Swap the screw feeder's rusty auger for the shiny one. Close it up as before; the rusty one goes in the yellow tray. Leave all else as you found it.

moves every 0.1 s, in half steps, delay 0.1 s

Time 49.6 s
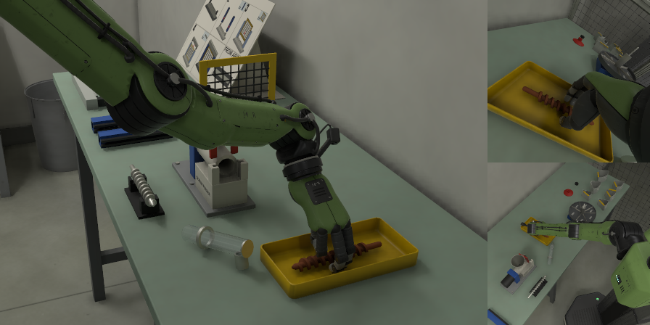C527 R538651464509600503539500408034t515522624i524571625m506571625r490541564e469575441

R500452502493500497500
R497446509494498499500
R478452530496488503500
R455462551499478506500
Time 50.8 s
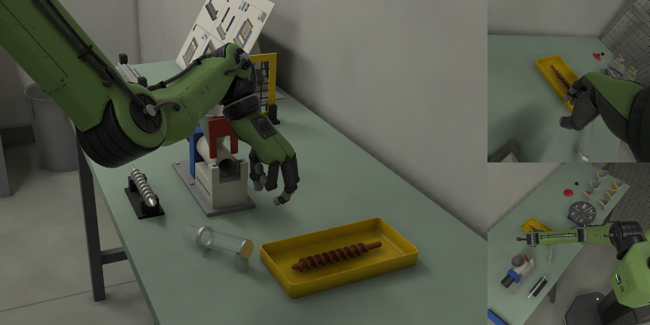C527 R511632487496600505575506434034t515522624i524571625m506571625r490540566e461582432

R429486527503466510500
R429488525502466512500
R432490518502466510500
R433490514502466510500
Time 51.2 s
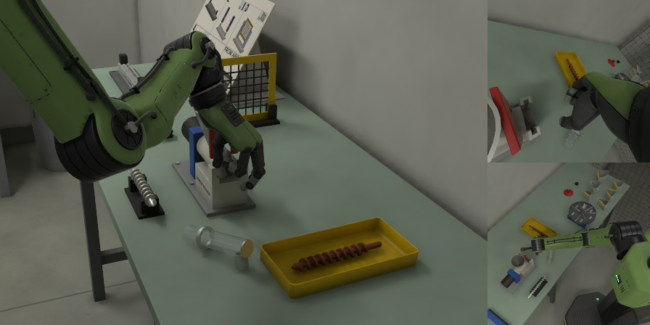C527 R495629492488599504589513456034t515522624i524571625m506571625r490540566e455586429

R437492514500468510500
R439494513500468510500
R446498514500466510500
R450502516498466510500
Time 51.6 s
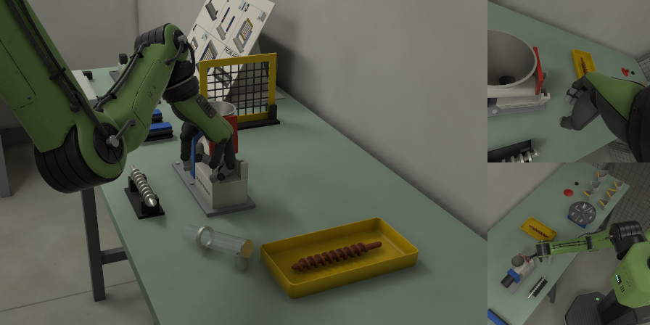C527 R481627495480598501596520479034t515522624i524571625m506571625r490540566e448589426

R455506521498468510500
R457512525498468510500
R460518532500468510500
R462524540500468512500
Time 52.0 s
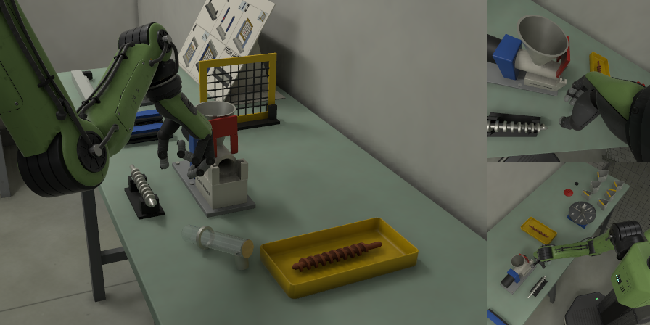C527 R470628498474596493596527503034t515522624i524571625m506571625r490540566e442592428

R461528550500470512500
R462530556502470512500
R466526554502474510500
R471522547503480510500
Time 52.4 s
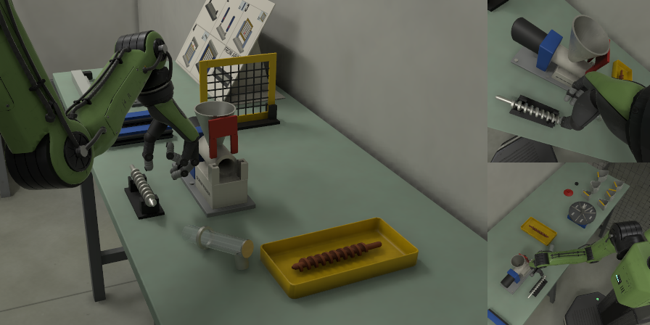C527 R462634508468594486590535525034t515522624i524571625m506571625r490540566e436594436

R478516532503488506500
R488510514503494504500
R495504507
hold
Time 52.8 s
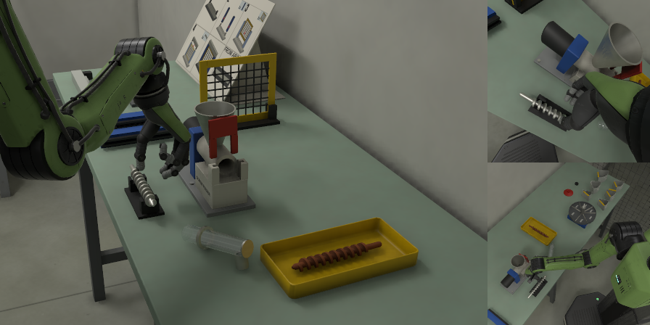C527 R457637515465592484585539535034t515522624i524571625m506571625r490540566e432594442

hold
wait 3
R500500498
hold
R500500498
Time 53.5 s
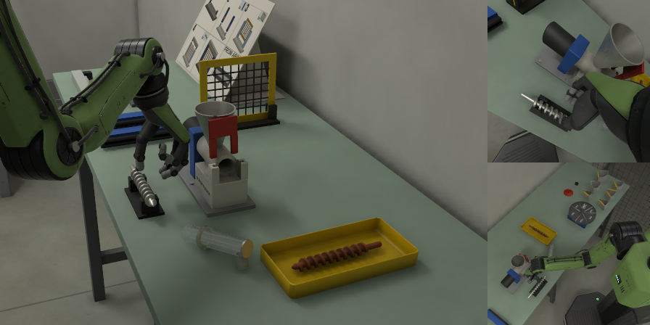C527 R457637515465592484585539535034t515522624i524571625m506571625r490540566e432594442

hold
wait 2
R494514499498500502500
R487530496
R485536496501500504500
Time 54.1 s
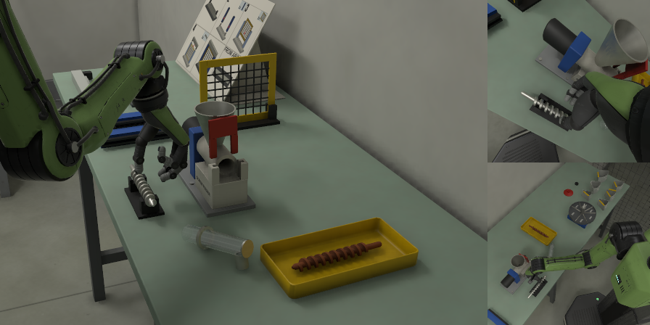C527 R456640514464592483585540535034t515522624i524571625m506571625r490540566e431595442

R485536496501500504500
R487530496
R491520495498500502500
R495510497
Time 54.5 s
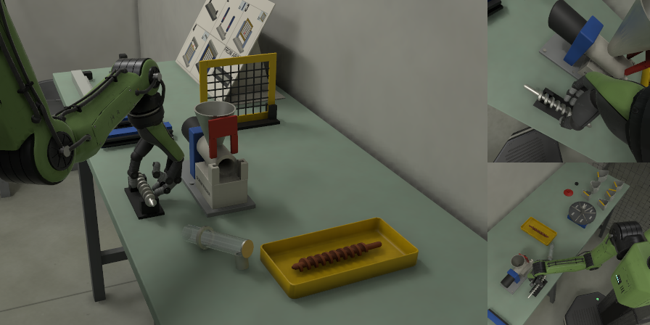C527 R453646513462591483584542535034t515522624i524571625m506571625r490540566e429595441

hold
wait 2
Rt500508500i500492500m500491500
Rt500511500i500489500m500488500
Rt500511500i500488500m500488500
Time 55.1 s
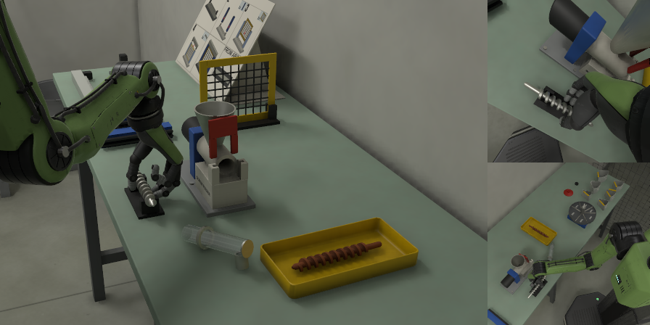C527 R453647513461591483584542534032t515523624i524570625m506570626r490540566e429595441

Ri500495500m500494500
Rt500499500i500499500m500499499
Rt501509497i499496498m500495497r500501498
Rt502518494i498491497m499490495r500500497
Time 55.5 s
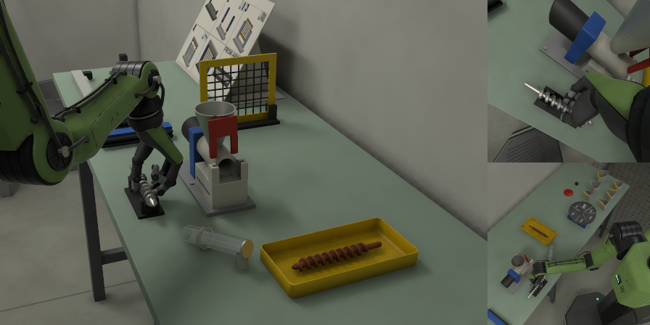C527 R453647513461591483584542534017t515529625i524561626m506561626r490540566e429595441

Rt503525490i498489495m499488494
Rt502524491i498489496r500500497
Rt502524491i498489496m499487494r500500497
hold
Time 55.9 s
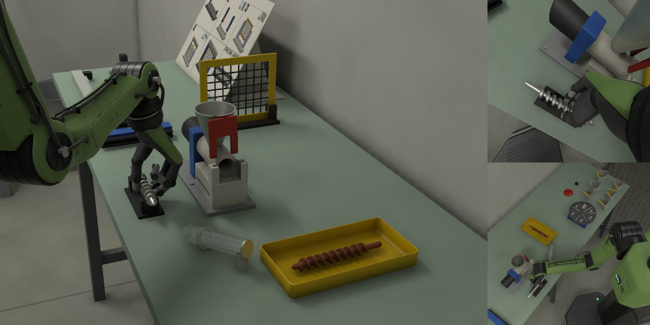C527 R453647513461591483584542534012t515532623i523559624m506559624r490540563e428595440

Rr500500497
Rm500489495
hold
Rr500501497
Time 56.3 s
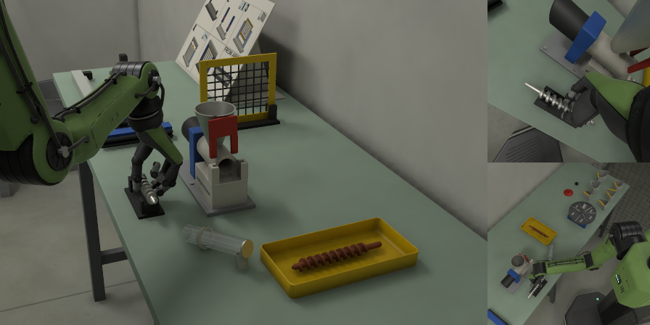C527 R453647513461591483584542535011t515532624i523559625m505558625r490540560e429595440

R500488502
R500468502
R506454497501500496500i499489496r500501499
R514454488505500493500t500508497i499490496m500495498
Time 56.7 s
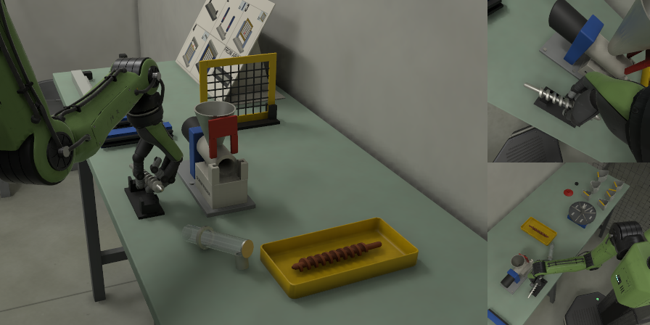C527 R453644513462591483584542534000t516544620i522555623m506551621r490541557e429595441

R532462471506502487500t501510496i499492498r500502499
R555470449511504478500m500495498
R571476433512504472500
R571476424512502470500t501510496i499494498m499495499
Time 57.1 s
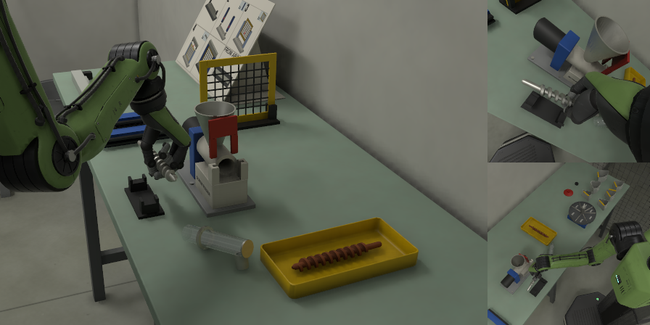C527 R460636507471595488588531535000t516544620i523554624m506550622r490543556e434595432

R567476421512500470500t501507498i499495499m499497500
R562478418510498472500t500505499i500496499
R562482418508494474500t500504499i500496499m500498499
R567488419507492477500t500502500i500497500m501499500
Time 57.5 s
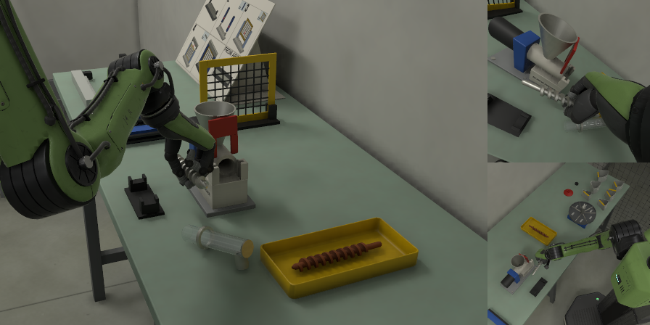C527 R476632491493600497593508537000t516543621i523554625m505550623r490543556e446587408

R577500436505494481500t499500500i500499500m501501501
R589514462506498485500t499499500i500500501r500499501
R588518491506502489500t499498501i500501500m500502501r500499502
R575514513507504493500t500498501r500499503
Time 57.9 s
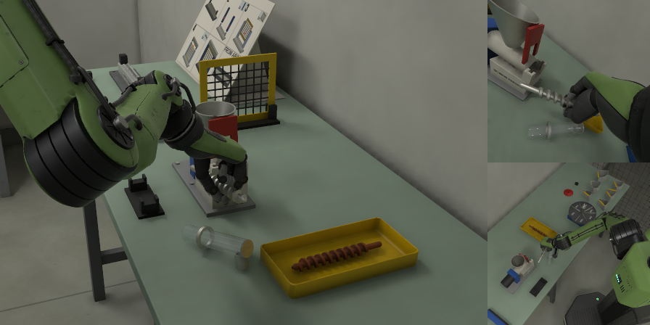C527 R493632478507600502591493540000t515541622i524555625m506550624r490543556e460571393

R552506520507502495500t500498501i500499500r500499504
R528500512m500501501r500499504
R511496504502500498500t500499501r500499504
hold
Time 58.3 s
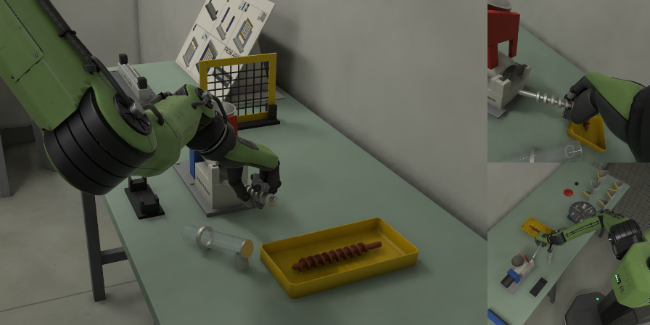C527 R505635480511599506591488539003t515537624i524557626m506552625r490542560e463571396

Rt501500500i499498499r500499502
Ri499499499
Rr500500502
hold
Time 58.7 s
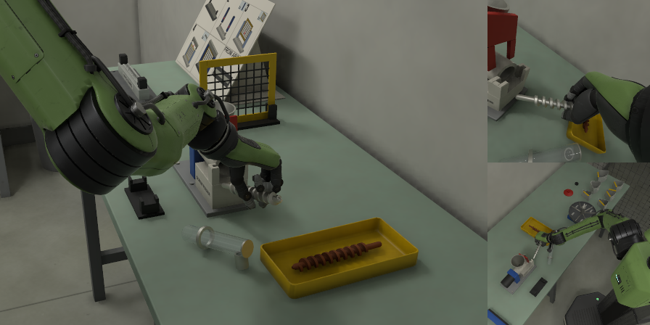C527 R505635481511599506591487539005t515534625i524556626m506553625r490540563e464571396

Rr500500501
hold
hold
hold
Rr500500501
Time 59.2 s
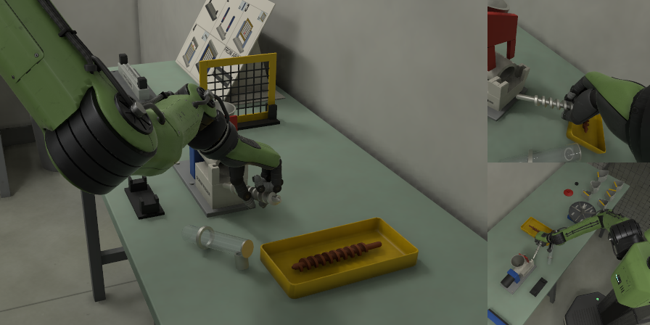C527 R505634481511599506591487539006t515534625i524557626m506553625r490540564e464571396

hold
R498500500
hold
hold
hold
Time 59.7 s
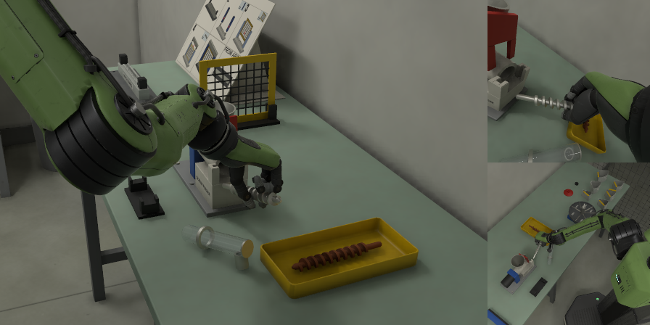C527 R505635481511599506591487539006t515534625i524557626m506553625r490540565e464571396

R498500500502502502500
R496500501507504503500
R498500498507506503500
R498500498507506503500
R498502500509506503500
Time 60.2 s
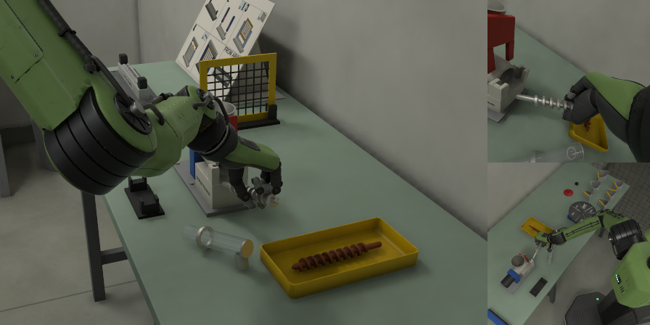C527 R505635481510599509593487536006t515534625i524557626m506553625r490540565e464570396

R498502500509506505500
R498500498509506503500
R498500498507508503500
R498500498507508503500
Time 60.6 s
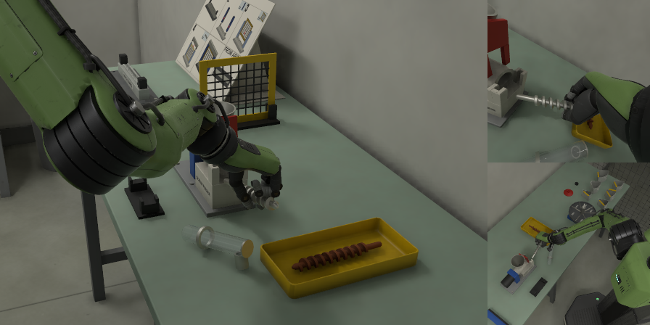C527 R505635481508599514594488531006t515534625i524557626m506553625r490540565e464570395

R498502500509506505500
R498502498509506505500
R500502498507506503500
R500502500507506503500
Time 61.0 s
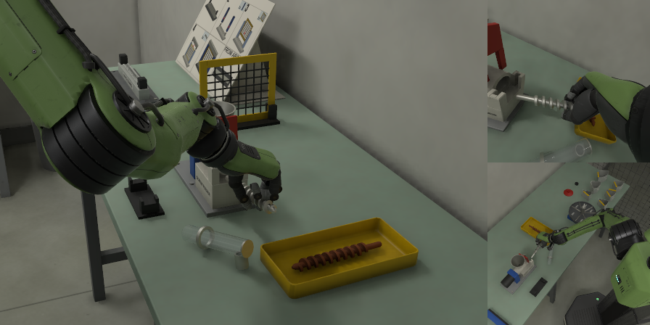C527 R504636481506598520596489525006t515534625i524557626m506553625r490540565e464569394

R498502500507508505500
R498500500507506505500
R498500498507504503500
R500500498505504503500
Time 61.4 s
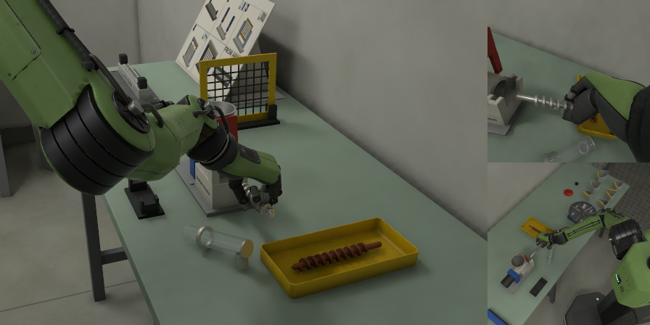C527 R504636481504597524598491520006t515534625i524557626m506553625r490540565e463569394

R500500498505504503500
R498500500505504503500
R498500500504504501500
R498500500502502502500
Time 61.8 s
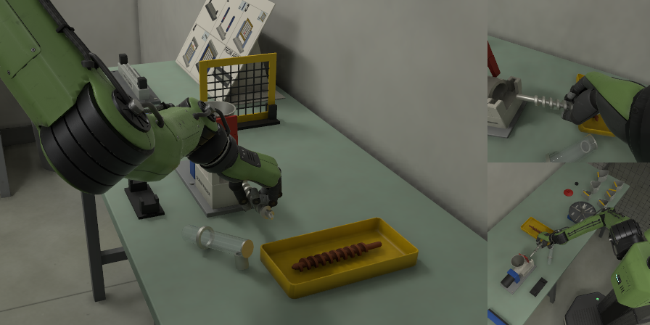C527 R504636481503596528598492517006t515534625i524557626m506553625r490540565e463569393

hold
hold
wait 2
R495498509
R493498517
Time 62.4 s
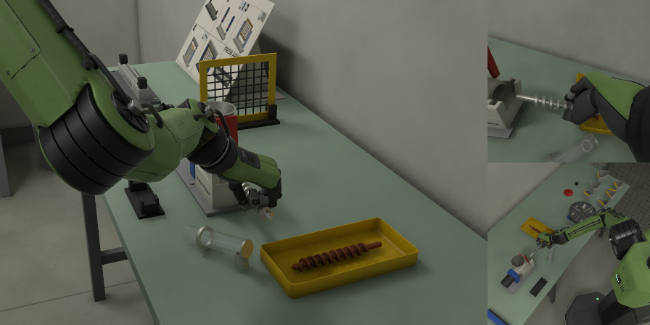C527 R504637481502596529599493516006t515534625i524557626m506553625r490540565e463569393

R491500520
R493500517
R489500524500502502500
R485500533
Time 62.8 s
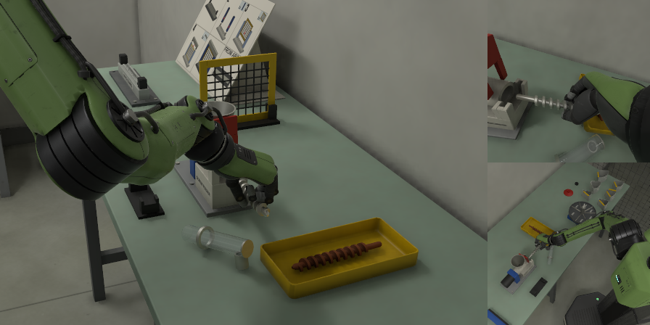C527 R503637485502596529599493516006t515534625i524557626m506553625r490540565e461572396

R485500535498500502500
R487498532
R490498526500500502500
R493500519502500502500
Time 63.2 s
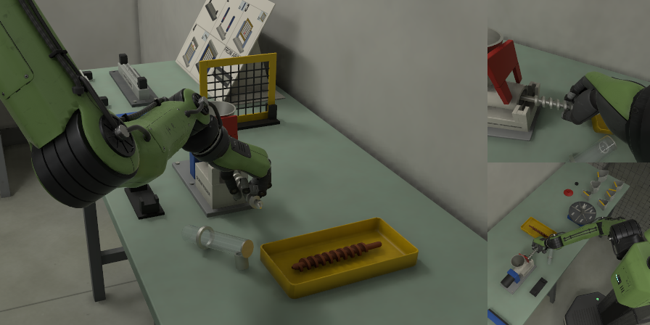C527 R500637491501596528599495515006t515534625i524557626m506553625r490540565e457578402

R493502517505500503500
R491504518507500503500
R489504518509498503500
R490504516507498503500
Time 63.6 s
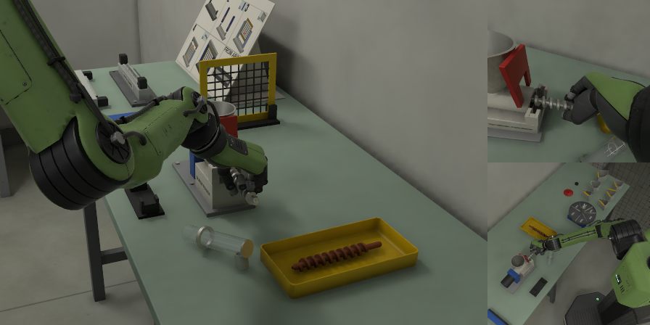C527 R499637496499595531599496515006t515534625i524557626m506553625r490540565e455581405

R496504511507500503500
R497502509
R497502507504500501500
R495502507506500501500
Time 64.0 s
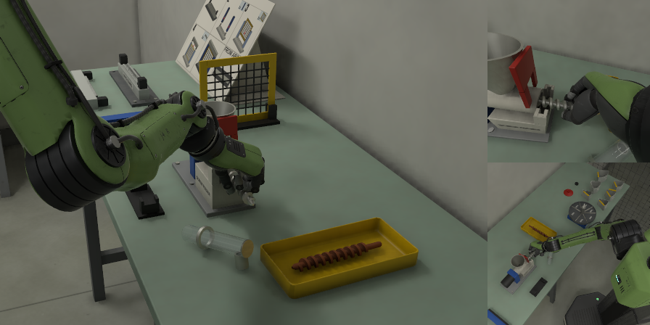C527 R497638498497594535599497515006t515534625i524557626m506553625r490540565e454582406

R495502505507500503500
R495504505507500503500
R497504505506500501500
R499504504506500501500
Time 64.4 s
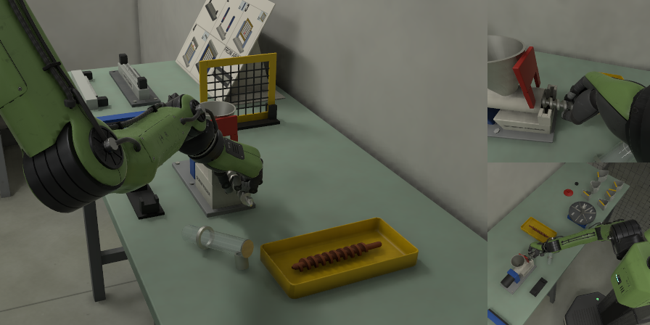C527 R496639500496592539599498515006t515534625i524557626m506553625r490540565e453583406

R497502505506500501500
R496502503504500501500
R497502505504500501500
R499502504504500501500
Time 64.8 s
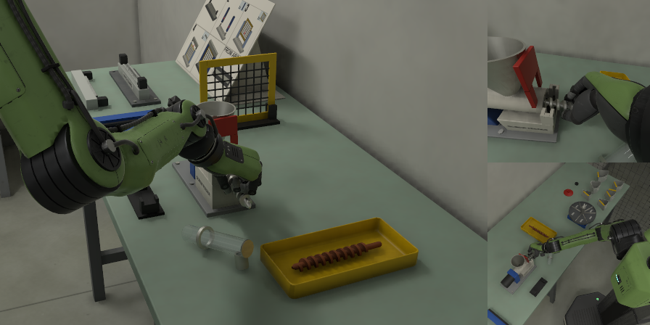C527 R496640501495590543599499515006t515534625i524557626m506553625r490540565e452583406

hold
hold
hold
Rt500501500i500499500
R498500500t499500500i500499500
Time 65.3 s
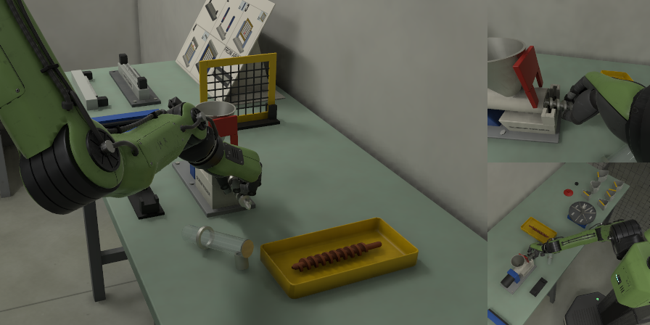C527 R496640502494589544599499515006t515534625i524557626m506553625r490540565e452583406

Rt500498500i500502500m500502500
Rt500497500i500503500m500503500
Rt501496500i500505500m500505500
Rt500493500i500508500m500511500
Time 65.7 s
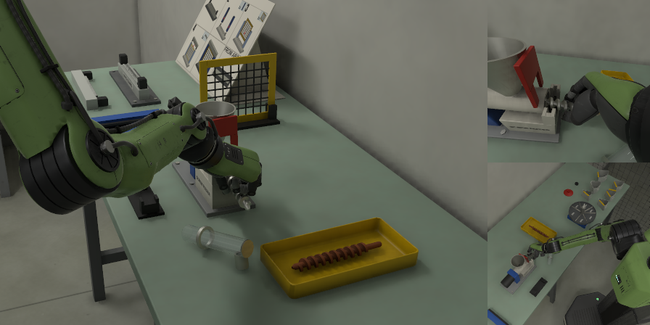C527 R496640502494589544599499515010t515532625i524559626m506556625r490540565e452583406

Rt500488500i500513500m500516500
Rt500491500r500500501
Rt500495500
hold
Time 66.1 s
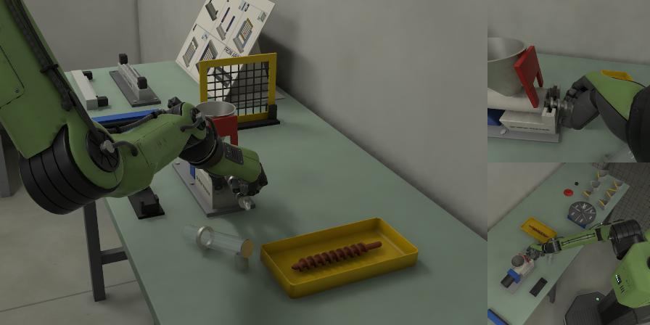C527 R496640502494589544599499515035t515521625i524571626m506571625r490540566e452583406

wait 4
R500498500
R500496500495498497500
R500496500493494495500
R500496500493494495500
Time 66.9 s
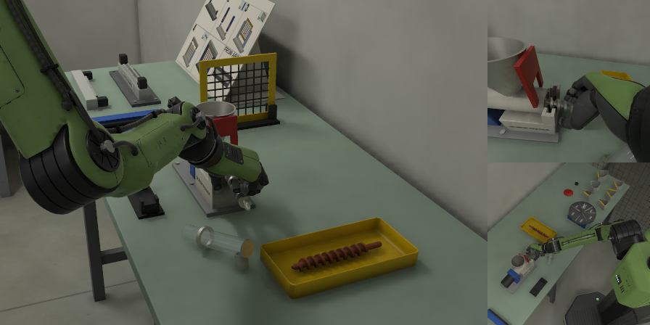C527 R496640501494590543599498516036t515521625i524572626m506572625r490540566e452583406

R500496500493494495500
R500496500493494495500
R500496500493492495500
R500494500493492495500
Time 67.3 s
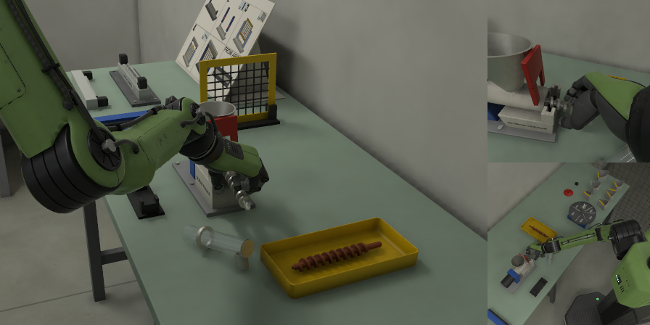C527 R496640501496592538598496521036t515521625i524572626m506572625r490540566e452583407

R500494500493494495500
R500496500491494495500
R500496500491492495500
R500496500493492495500
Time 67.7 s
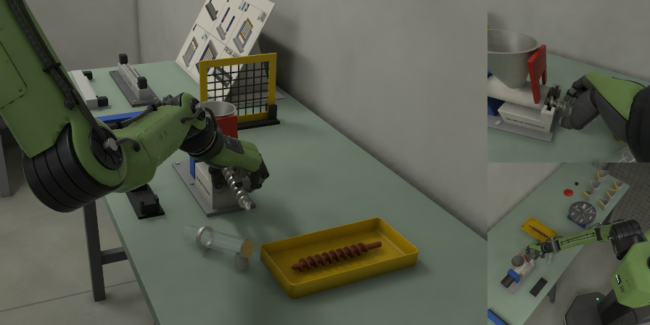C527 R496639501498594533596493526036t515521625i524572626m506572625r490540566e453583407

R500496500493494495500
R500496500491494495500
R500496498493494495500
R501496496493494495500
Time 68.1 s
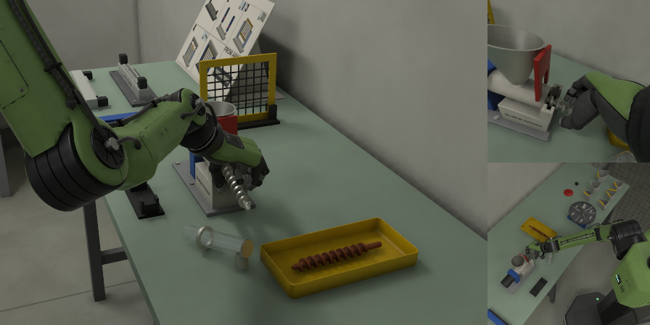C527 R496638501500596527594491532036t515521625i524572626m506572625r490540566e453583408

R503500491493494495500
R506502487495496497500
R509506478
R512508470500500498500
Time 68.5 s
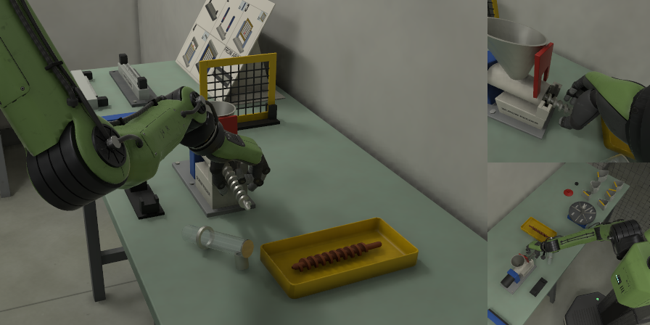C527 R497638499502597523593490536036t515521625i524572626m506572625r490540566e454583407

R511508468
R512508472
R507506481
R503502493
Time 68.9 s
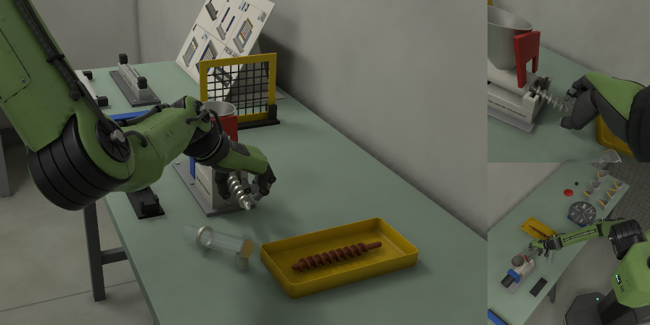C527 R499639493503597523593489536036t515521625i524572626m506572625r490540566e456579402

hold
hold
hold
hold
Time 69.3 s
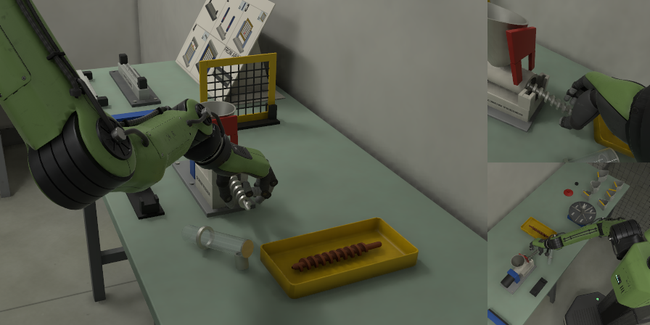C527 R500640492503597523593489536036t515521625i524572626m506572625r490540566e457579401

R500498500t500510500i500490500m500491500
Rt500514500i500486500m500488500
R500498500t500514500i500486500m500487500
Rt500506499i500492499m500494499
Rt501506498i499495498m500498499
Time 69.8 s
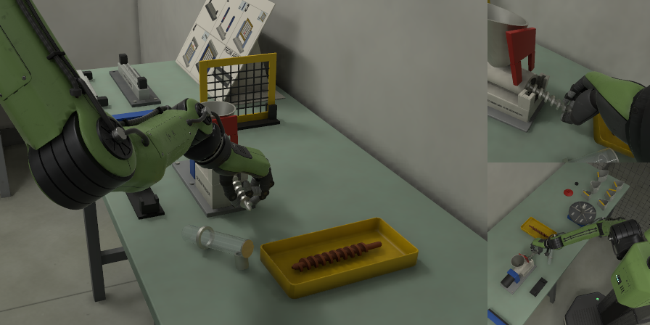C527 R500640492503597523593489536017t515530626i525562627m506562626r490540566e457578401

Rt502515495i498492497m500495497r500500498
Rt502522492i498490496m499492496r500500497
Rt502525491i498487496m499490496
R498498500t503525491i497486495m499489495r500500497
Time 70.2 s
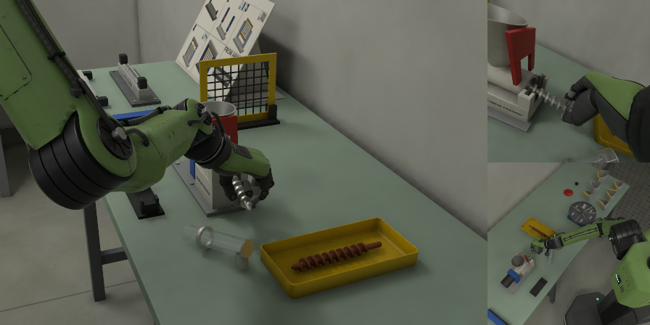C527 R500640492503597523593489536015t515531625i524561626m506562625r490541564e457578401

R496494503498500498500i497486495r500500497
R496492503494500499500
R497490505491500497500r500500497
R497490505491500497500
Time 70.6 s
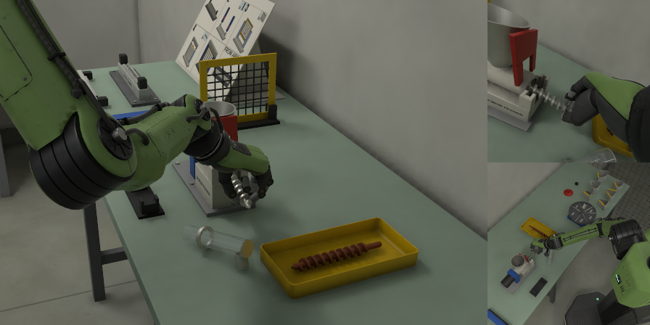C527 R500639492504598520593489536015t515531625i524561626m506561625r490541561e457579402

R497488507490498498500
R497488505490500498500r500501497
R499490504492500499500
R499494504494500499500
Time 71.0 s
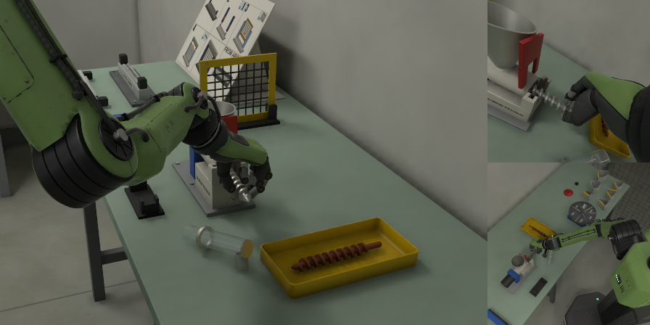C527 R499637493505599513592490537015t515531625i524561626m506561625r490541558e457580404

R498496502t503524491r500501499
R498496502498500500500
R499496504496500501500
R497496507496500501500
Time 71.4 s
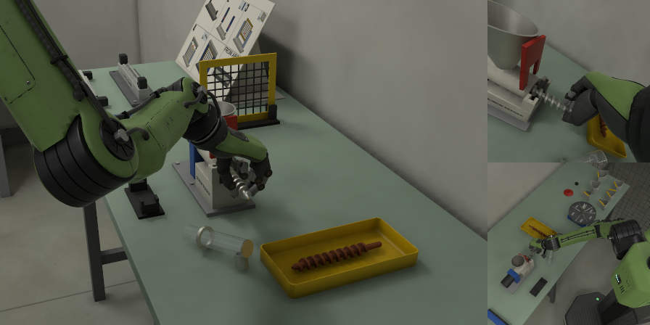C527 R499636493506599510592491537015t515531625i524561626m506561625r490542556e457581406

R495496509496500501500
R495496509496498501500
R497496507496498501500
R499496504498500500500
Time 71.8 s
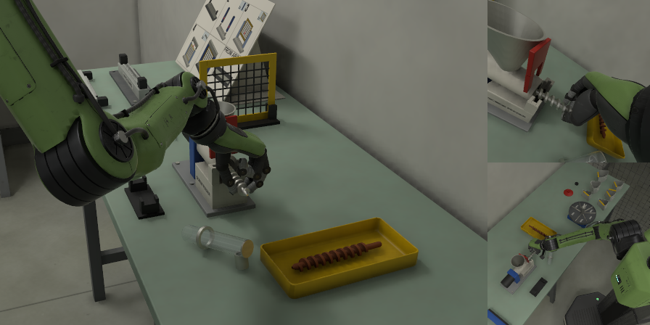C527 R498635495506600506592492538015t515532624i524561626m506561625r490542556e456582408

R499498504498500500500
R497498505498500500500
R497498505498500500500
R497496507496500501500
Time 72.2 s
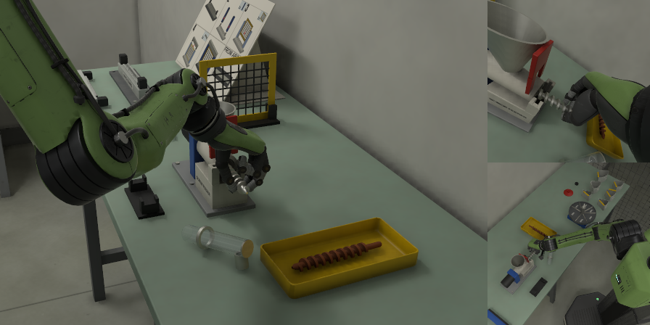C527 R498635495505600505592493538015t515532624i524561626m506561625r490542556e455583410

R497498507
R497498507
hold
R497498505498500500500
